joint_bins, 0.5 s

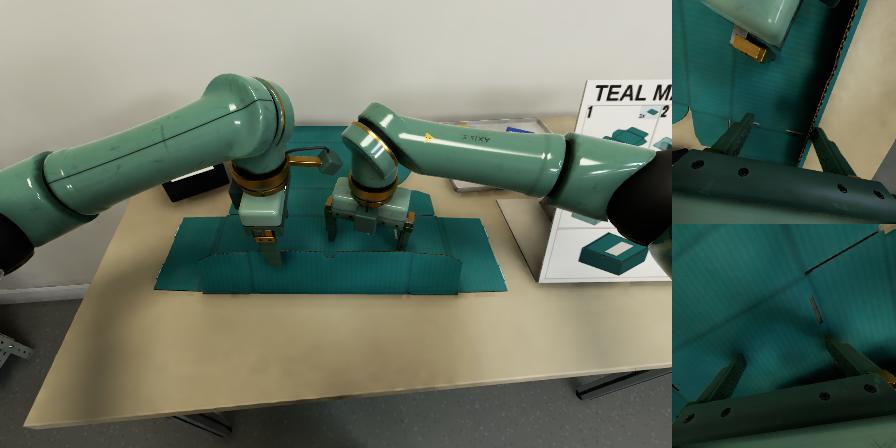R joints 94 19 -90 89 -134 105 -128, 532 -52 15, 1 0 -100, -25 -97 0, 110. L joints 86 26 -71 105 120 -130 30, 501 91 71, 5 0 -100, -100 1 -5, 81. Torso joints 204. Base. Head 0 50. Camera 202 0 453, 64 0 -77, 0 -100 0

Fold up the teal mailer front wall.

128 128 128 128 128 128 128 255 126 126 130 121 124 129 121 185 128 128 128 128 128 128
